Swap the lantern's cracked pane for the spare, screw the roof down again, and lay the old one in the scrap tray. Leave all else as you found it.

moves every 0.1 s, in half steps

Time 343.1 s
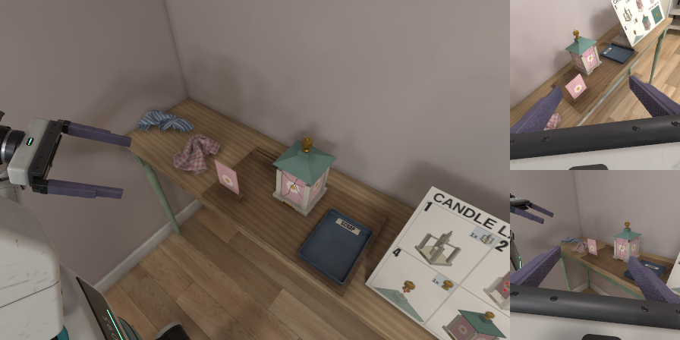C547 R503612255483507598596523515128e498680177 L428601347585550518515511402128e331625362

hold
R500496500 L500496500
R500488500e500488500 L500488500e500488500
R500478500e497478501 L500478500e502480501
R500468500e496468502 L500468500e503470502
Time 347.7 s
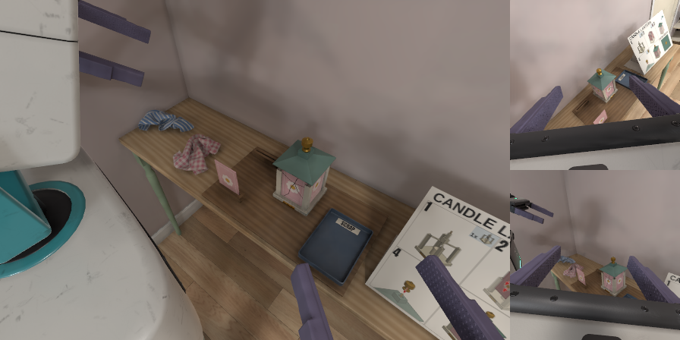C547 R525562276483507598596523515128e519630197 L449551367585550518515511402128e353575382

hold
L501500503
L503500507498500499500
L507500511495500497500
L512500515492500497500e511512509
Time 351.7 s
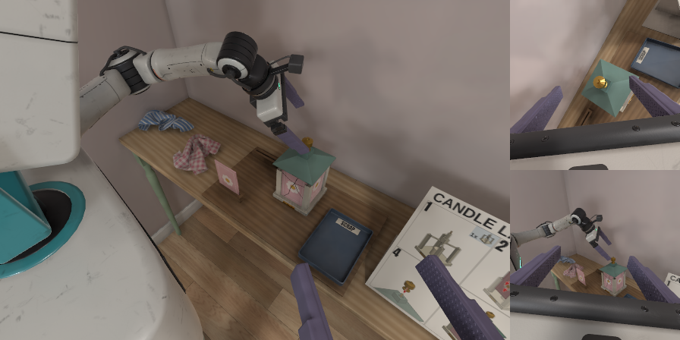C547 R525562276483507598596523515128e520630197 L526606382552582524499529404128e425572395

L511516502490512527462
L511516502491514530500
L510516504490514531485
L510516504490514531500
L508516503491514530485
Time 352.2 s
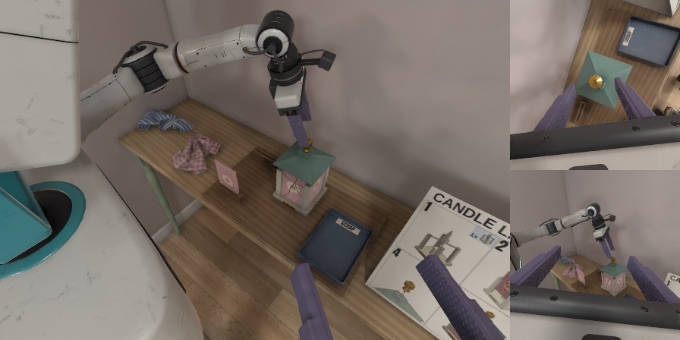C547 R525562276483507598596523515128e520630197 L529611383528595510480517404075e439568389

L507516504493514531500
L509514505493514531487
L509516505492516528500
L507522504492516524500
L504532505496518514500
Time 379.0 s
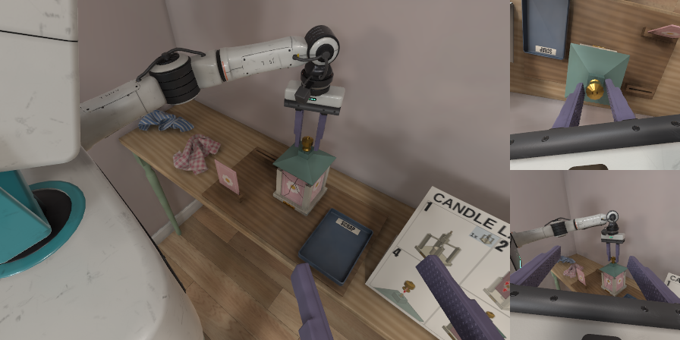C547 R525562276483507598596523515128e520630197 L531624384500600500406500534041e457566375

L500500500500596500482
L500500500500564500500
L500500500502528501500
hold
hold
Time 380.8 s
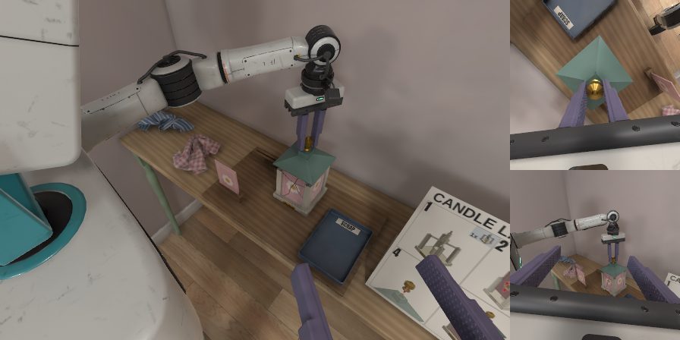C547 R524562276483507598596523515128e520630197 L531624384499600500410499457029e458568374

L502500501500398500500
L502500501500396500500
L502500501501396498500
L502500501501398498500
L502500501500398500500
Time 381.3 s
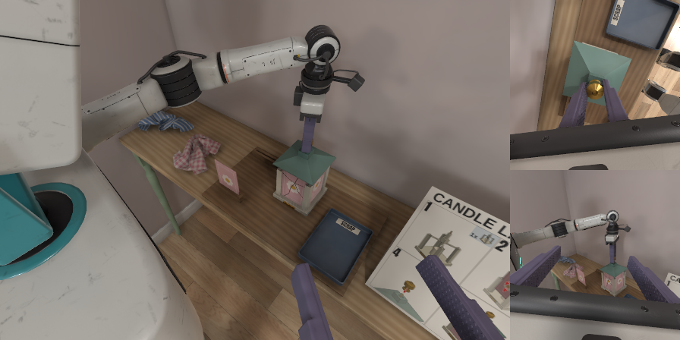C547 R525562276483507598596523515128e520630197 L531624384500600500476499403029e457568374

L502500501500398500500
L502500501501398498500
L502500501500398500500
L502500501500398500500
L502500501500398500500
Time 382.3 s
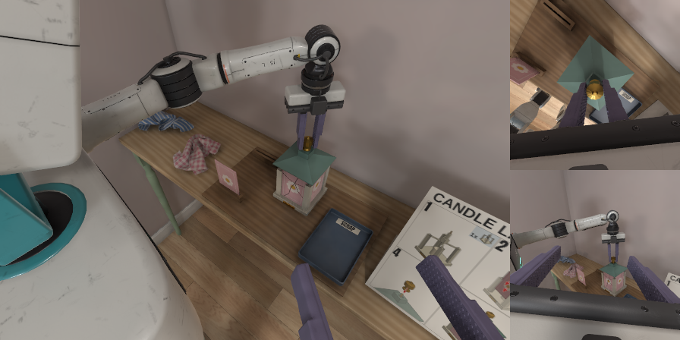C547 R525562276483507598596523515128e520630197 L531624384500600499597500522029e457568374

L501500503502398501500
L501500503502398501500
L501500503500398500500e503508499
L500498500500398500500
L500496500500404500500
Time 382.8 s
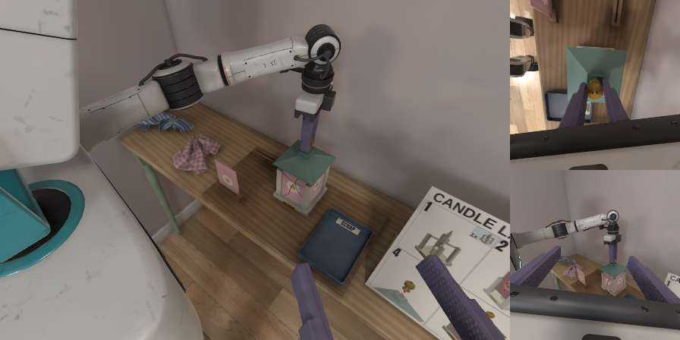C547 R525562276483507598596523515128e519630197 L531624384500600500545500589029e458569374

L500496500500440500500
L500494500
L500494500500498500500
hold
hold
hold
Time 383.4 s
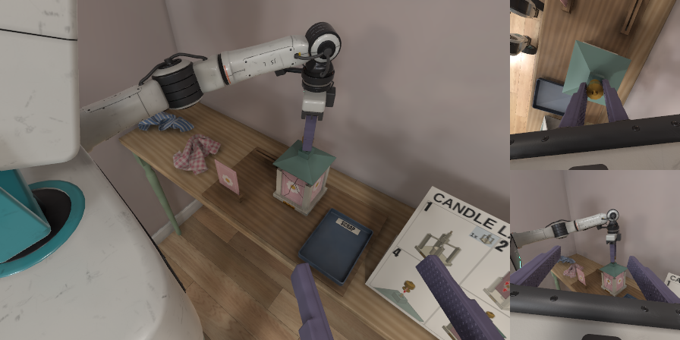C547 R525562276483507598596523515128e519630197 L531623384500600500520500598029e458569374

L500488500500508500500
L497476501500516500500
L490468505500524500500
L479472511500530500500
L464484520500534500500
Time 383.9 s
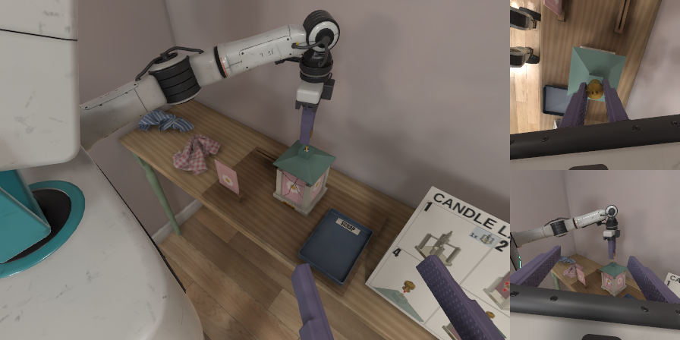C547 R525562276483507598596523515128e519630197 L529617385500600500537500593029e456566375

L450496528500536500500
L443504531499536502500
L443506531499534502500
L447510528500534500500
L447516528500536500500e446504535
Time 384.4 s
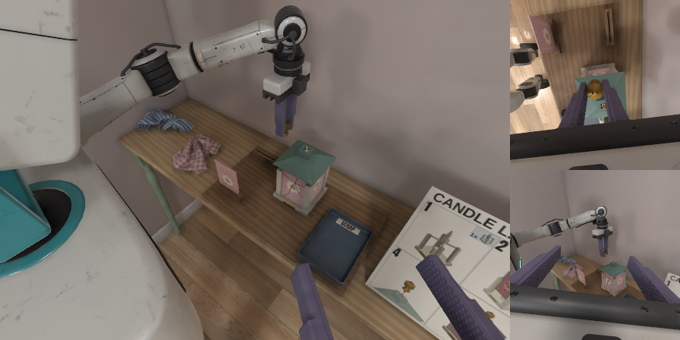C547 R525562276483507598596523515128e519630197 L515618393501600501566499575029e442569387

L448532527499536502500e446508530
L450548523499534502500e444522526
L451564522499534502500e446532523
L454568521499534502500
L457570520500534500500
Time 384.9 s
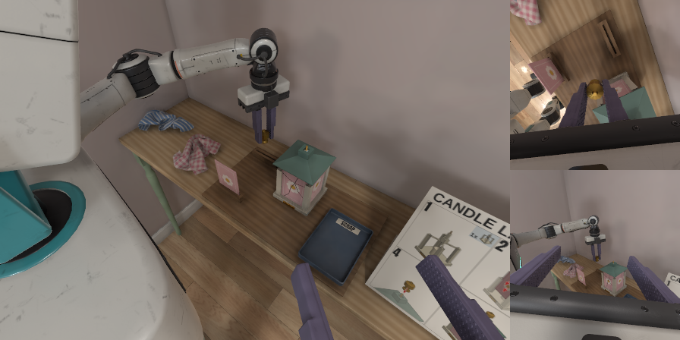C547 R525562276483507598596523515128e520630197 L501632400500600500587500549029e427575394

L458570519500534500500
L464574516500536500500
L474578512500536500500
L484584507500534500500
L493586503500534500500
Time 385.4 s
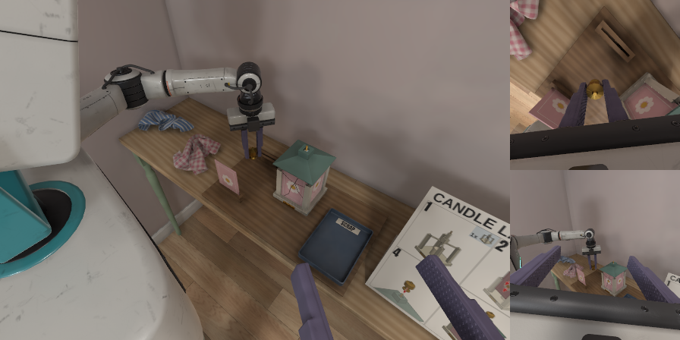C547 R525562276483507598596523515128e520630197 L492653404500600500598500517029e418585396

L499582502501532498500
L502574501501530498500
L500558500500522500500
L500542500500512500500
L500530500501506498500
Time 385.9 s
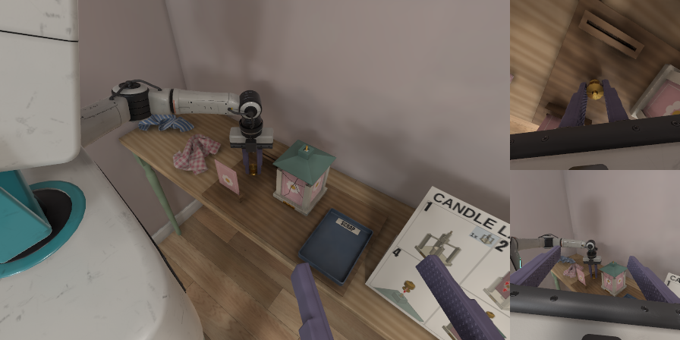C547 R525562276483507598596523515128e520630197 L492671404500600500600500494029e419592394

L500524500
L500514500
L500504500500500500519
L500502500
hold
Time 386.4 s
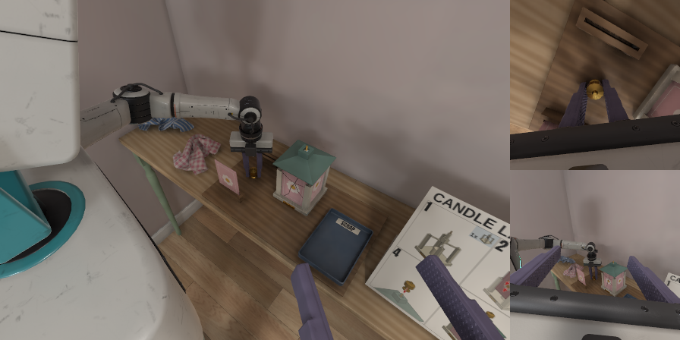C547 R525562276483507598596523515128e520630197 L492675404500600500600500493029e419593394

hold
hold
hold
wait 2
L500478500500502500504
L501454498500506500500
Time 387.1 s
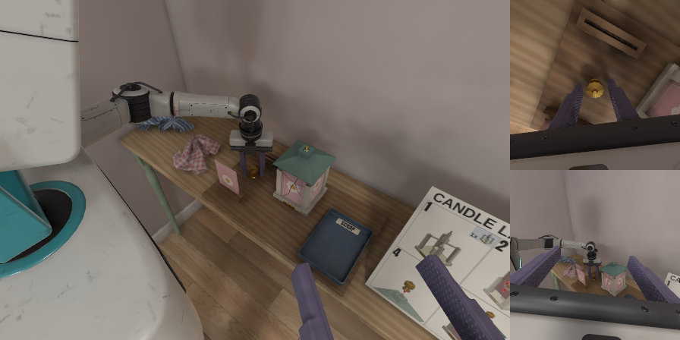C547 R525562276483507598596523515128e520630197 L492673404500600500600500492048e419593394

L501434498503508499500
L501422498506510499503
L504410493511516497500
L506404490517522496500
L511398490519522495500
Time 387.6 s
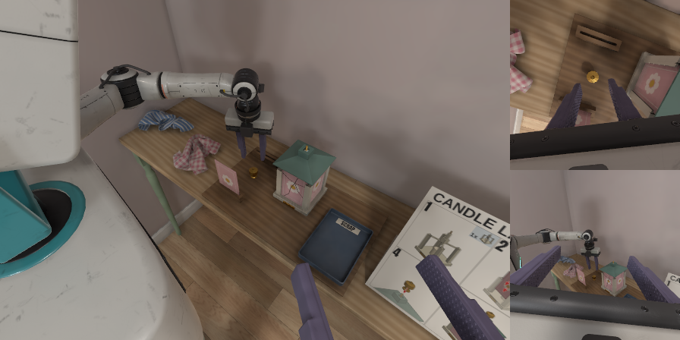C547 R525562276483507598596523515128e520630197 L493648402504599510597498477051e416583397

L514398490521522497500
L524406484522524495500
L538416477523524493500e520456498
L552430469524524491500
L565444463523522489500
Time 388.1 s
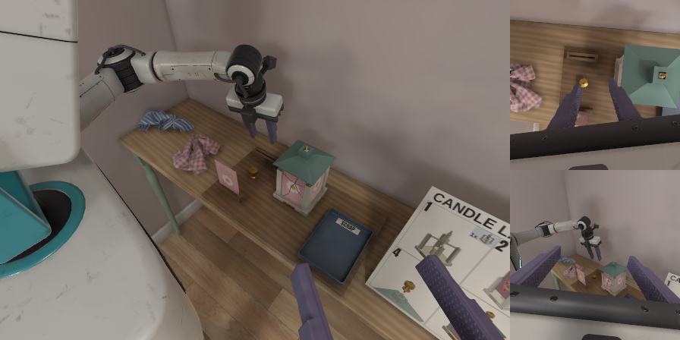C547 R525562276483507598596523515128e520630197 L503625396516594530589499455051e420572397

L575452459525522487500
L578460457525522487500
L584476456520522487500
L585494458517518487500
L568502469514514490500
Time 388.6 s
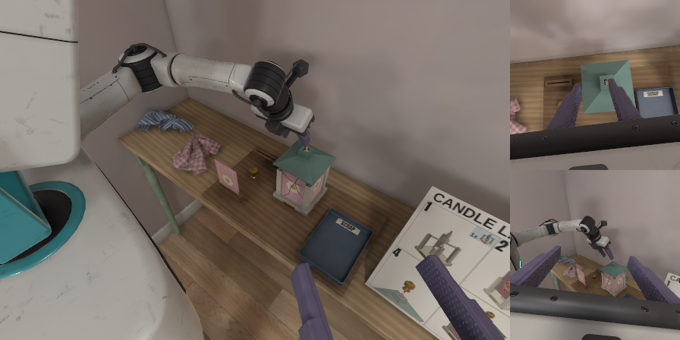C547 R525562276483507598596523515128e520630197 L525618384533584543579500439051e436568391

L546506479509510494500
L521504489
hold
L501500498
hold
L500502500500500500503
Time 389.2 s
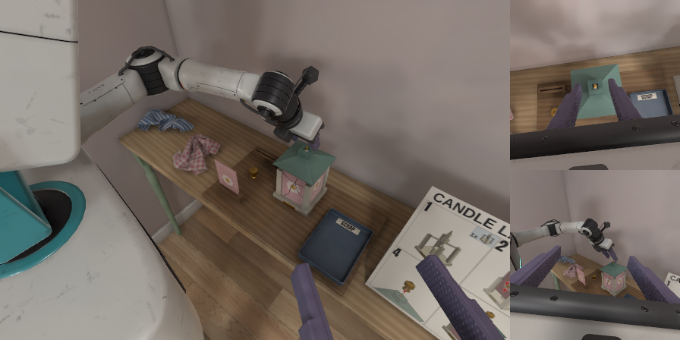C547 R525562276483507598596523515128e520630197 L530619382536582544578500437051e440569388

L503516507
L505532510500500500497
L507538511
L507534511
L505530508
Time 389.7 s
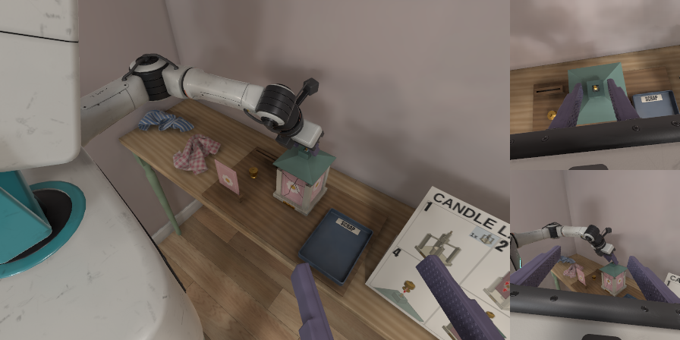C547 R525562276483507598596523515128e520630197 L531627385536582544578500437048e440573388

L504524505
L502514504
hold
L500500500
L500500500499500497477
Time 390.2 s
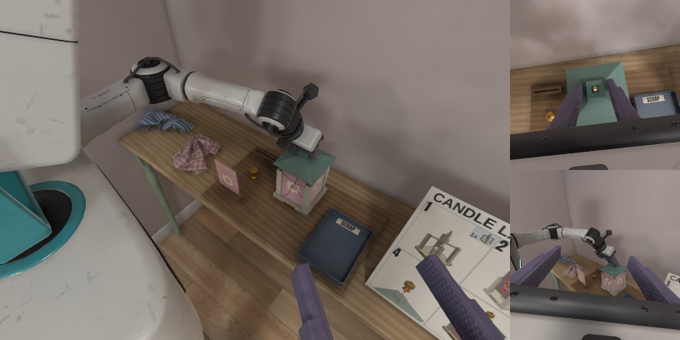C547 R525562276483507598596523515128e520630197 L532629385536582544578500437048e440575388

L500500500
L500500500500500500500
hold
hold
hold
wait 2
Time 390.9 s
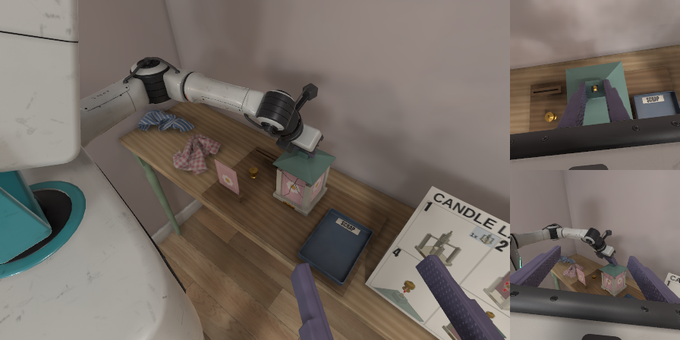C547 R525562276483507598596523515128e520630197 L532629385537582544578499437031e440575388

L500478500
L500456500
L500444500
L498440499
L498440496
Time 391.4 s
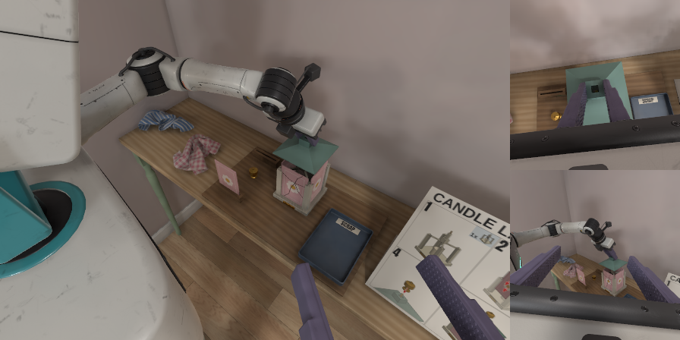C547 R525562276483507598596523515128e520630197 L531617385537582544578499437031e440570388

L492444490e498468499
L473464467e494474501
L453484443e491486504
L442504431e490498505
L439520427
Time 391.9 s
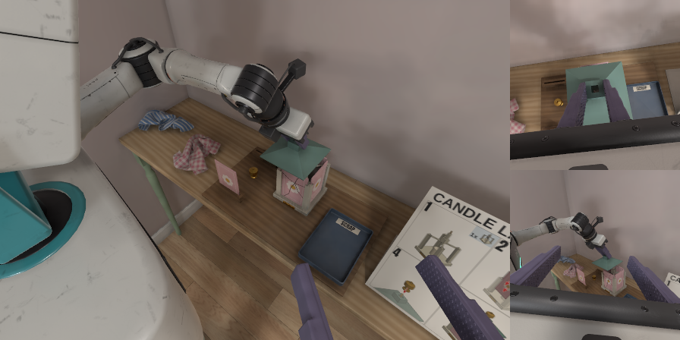C547 R525562276483507598596523515128e520630197 L521611373537581544577499437031e438565389

L443540429
L447558434
L454574445
L465584457
L481594477
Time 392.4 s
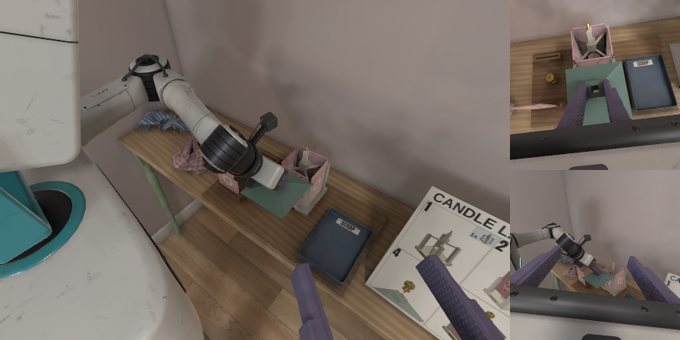C547 R525562276483507598596523515128e520630197 L509628359537582544578499437031e440573389

L495600492
L500602500
L500600500e500546493
L499594497
L499584497
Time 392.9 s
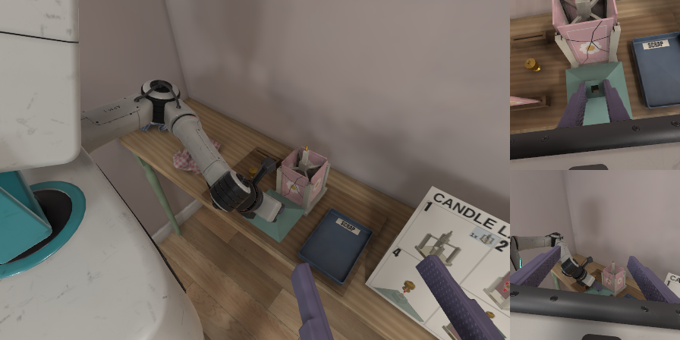C547 R525562276483507598596523515128e520630197 L509657357536582544578500437031e440587387

L498562499
L498542499
L501528498
L498522499
L500512500
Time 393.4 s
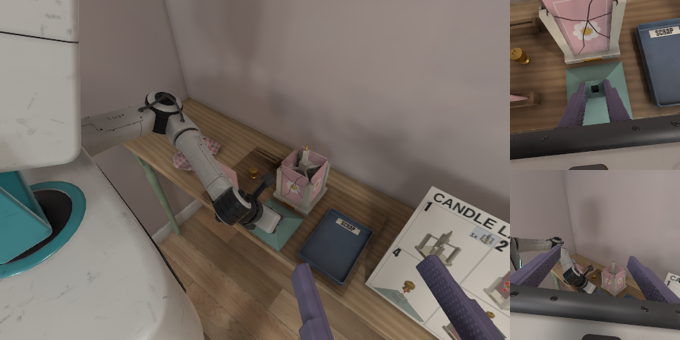C547 R525562276483507598596523515128e520630197 L509667357537582544578499437031e440594385

L500504500500500500518
hold
L500502500
hold
hold
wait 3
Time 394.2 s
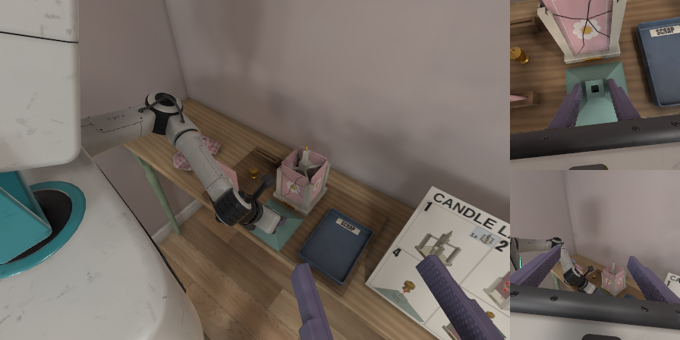C547 R525562276483507598596523515128e520630197 L509668357537582544578499437049e440594385

L499478497496506502500
L500454496493512507500
L502436497488516511500e486446522
L502430497486520515503
L503436499489526514500
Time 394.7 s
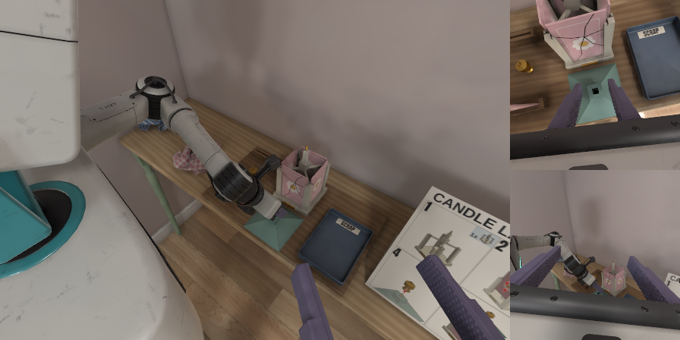C547 R525562276483507598596523515128e520630197 L509655357535588533569500428049e436584389

L505448503492530514495
L509460505494532513500
L509470508496532514490
L507476507497532512500
L507476507495532511487
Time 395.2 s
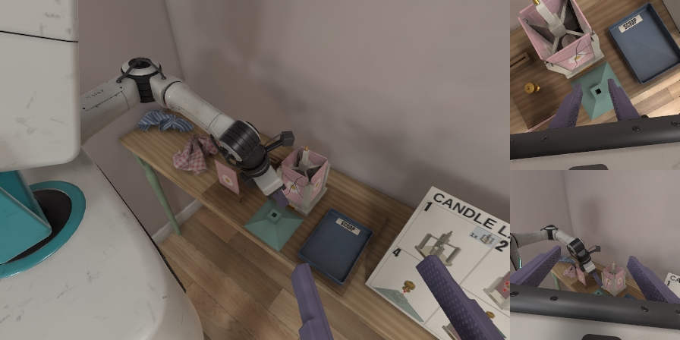C547 R525562276483507598596523515128e520630197 L511645358531593519545503411042e432576392

L506474509497532512500
L506474509497532512497
L506476509497532512500
L506474509495534511500
L506474506495534511500
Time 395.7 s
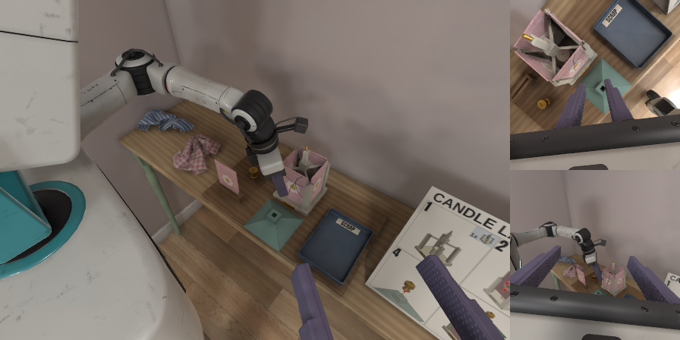C547 R525562276483507598596523515128e520630197 L513638360524597507515503401036e431571393

L506476509497532512495
L506476509497532512500
L506478509497532512500
L508484514500532512500
L510490518501534510500
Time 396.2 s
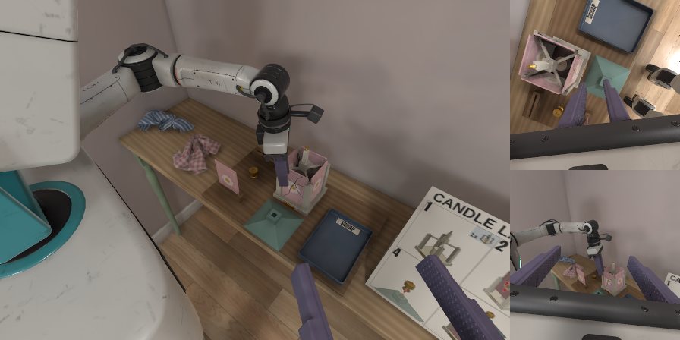C547 R525562276483507598596523515128e520630197 L514632362514599498487500401031e436568391

L514496523502534508500
L518502528504534509503
L521508527504534509500
L521510527505532508500
L520508529504532505496
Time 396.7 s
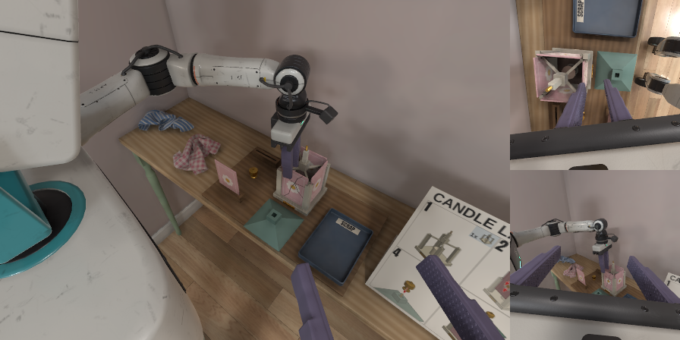C547 R525562276483507598596523515128e520630197 L519632370504600498453500412034e443568386

L518506528504530505500
L513506520504524505500
L510504514502516504500
L505502508502508501500
hold
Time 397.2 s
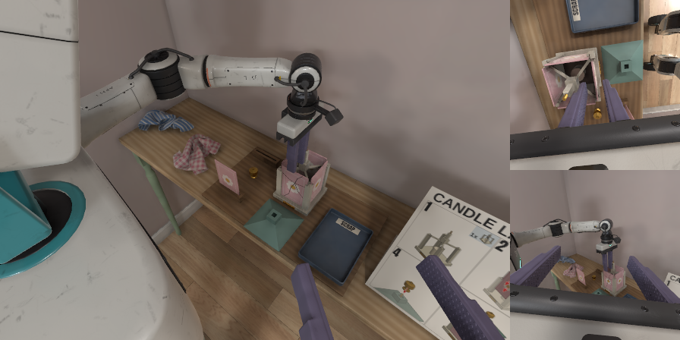C547 R525562276483507598596523515128e520630197 L523633375499600499437499422030e448568383

L500500500
hold
hold
hold
L501514498500500500495
L501530498500500500492
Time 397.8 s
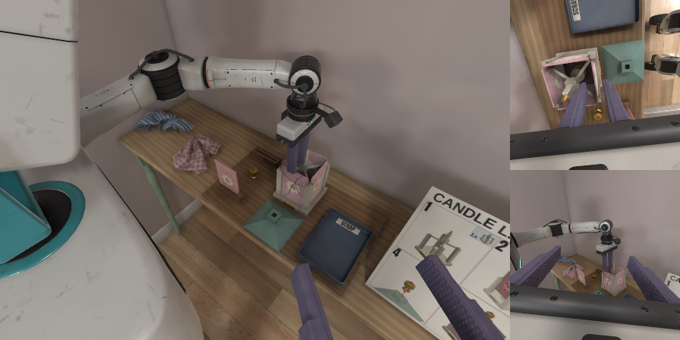C547 R525562276483507598596523515128e520630197 L523634375500600500437500422030e448569383

L501536498
L500534500500500500493
L500530500
L500526500
L500516500
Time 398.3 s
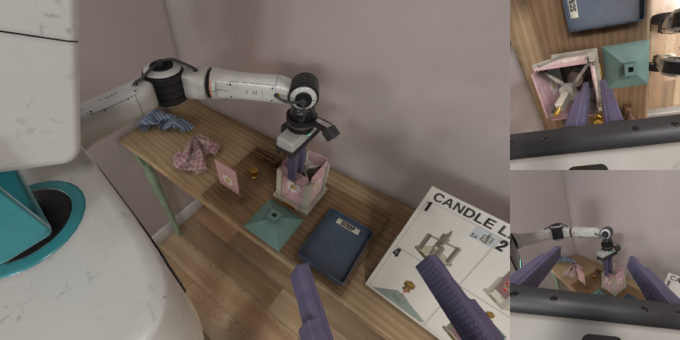C547 R525562276483507598596523515128e520630197 L523644375500600500437499422020e448573383

hold
hold
L500500500500500500480
hold
hold
hold
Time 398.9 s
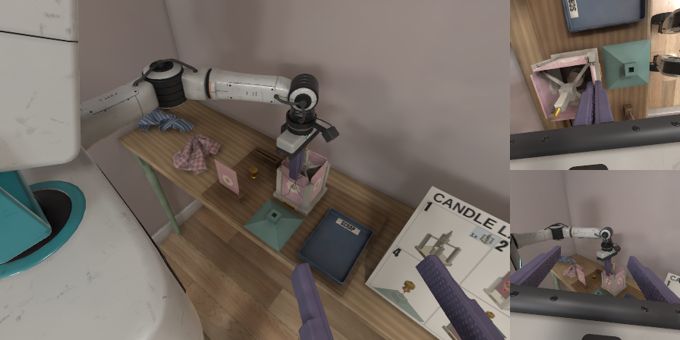C547 R525562276483507598596523515128e520630197 L523644375500600500437500422002e448574383

hold
hold
L501476498
L501454498
L501438498
L500434500
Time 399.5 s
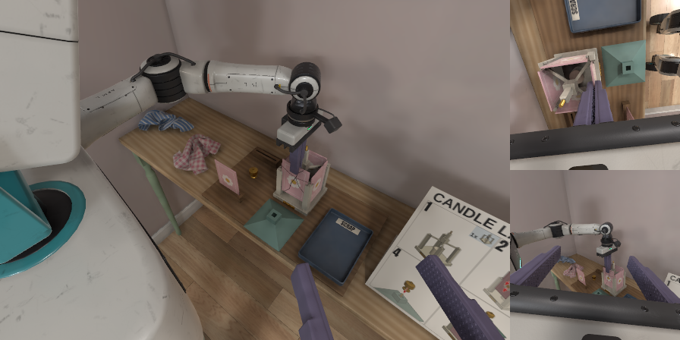C547 R525562276483507598596523515128e520630197 L523636374500600500437500422002e448570383

L502430501
L500430500
L498430499
L500432496
L508446479504500498500
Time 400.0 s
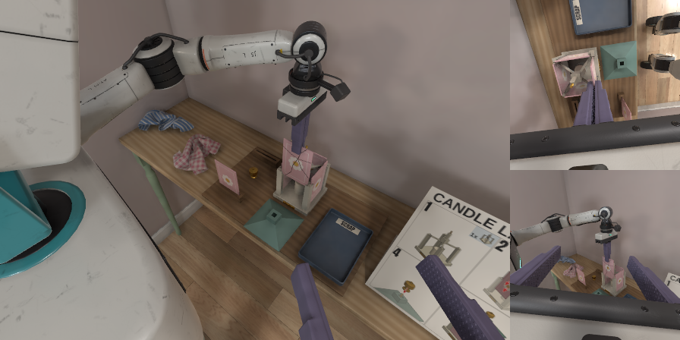C547 R525562276483507598596523515128e520630197 L523617374500600500437500422002e449560381

L518462455507500493500
L526480431512500491500
L534496415514500490500e525480471
L543514411516500486500
L552524417517500484500
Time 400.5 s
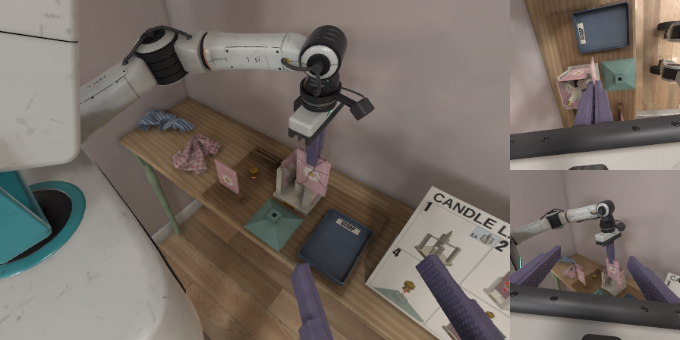C547 R525562276483507598596523515128e520630197 L530612358507599510437512423002e455555374

L558540433519502484500
L564554446520502482500
L567564457522500480500
L564568465522500480500
L546578479522500480500
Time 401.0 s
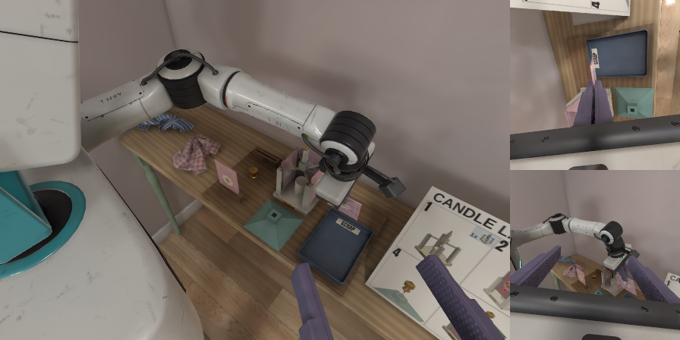C547 R525562276483507598596523515128e520630197 L548628341524592531442539429002e468560359

L528582496520500482500
L514568504516502486500
L507548504508502491500
L501524506505500496500
hold
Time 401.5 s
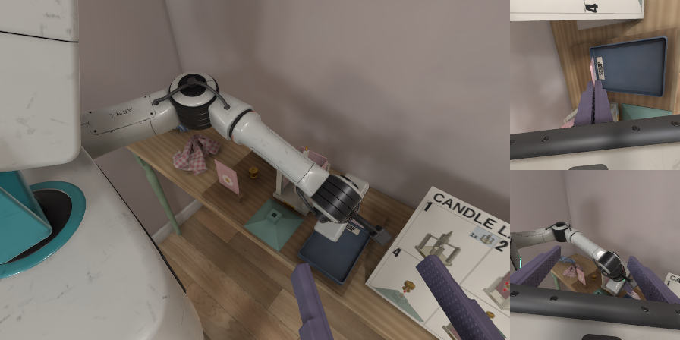C547 R525562276483507598596523515128e520630197 L552643341534584541446554435002e470568355

hold
hold
hold
L504512500501500498500
L511524502502500497500
L511530502505500496500
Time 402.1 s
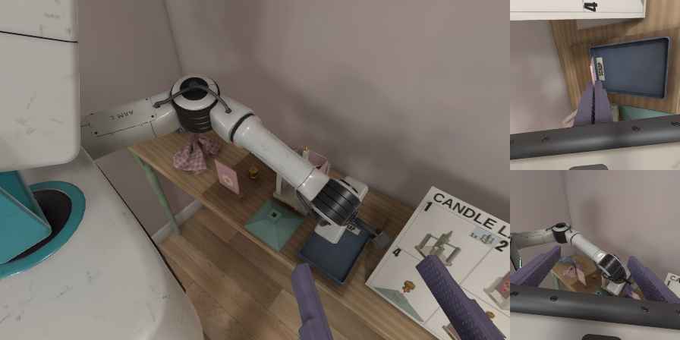C547 R525562276483507598596523515128e520630197 L553646341535584542447555435002e471569355

L509528501505500496500
L507524500505500496500
L503520499
hold
L498504499500500500520
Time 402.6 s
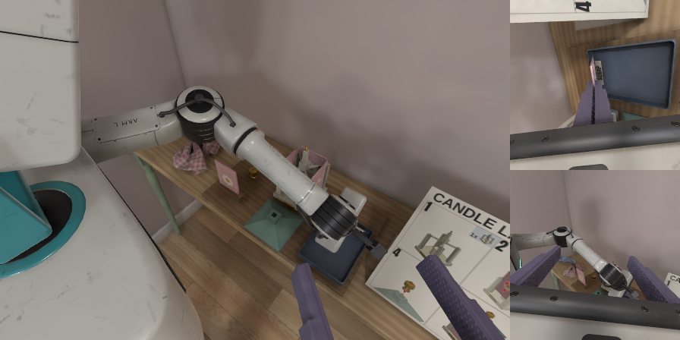C547 R525562276483507598596523515128e520630197 L555652341537581545448558437002e472573352

L494510494
L490518486499500502532
L486528482496500502500
L482542480492502505539
L486540484494500506500
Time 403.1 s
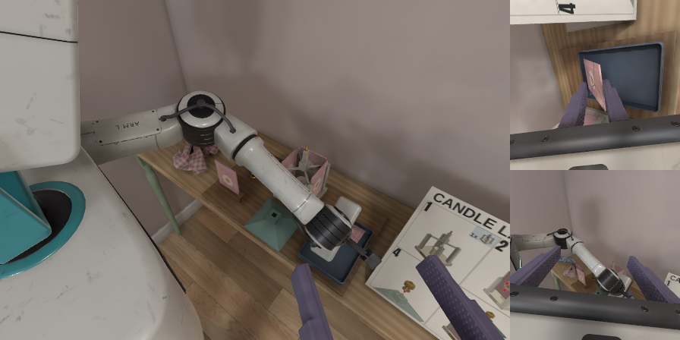C547 R525563276483507598596523515128e520630197 L552657338536582544448557436040e472576352

L486536484494500506503
L488536485494500506500
L490538486494500506500
L488538485495500504500
L486534484496500502500
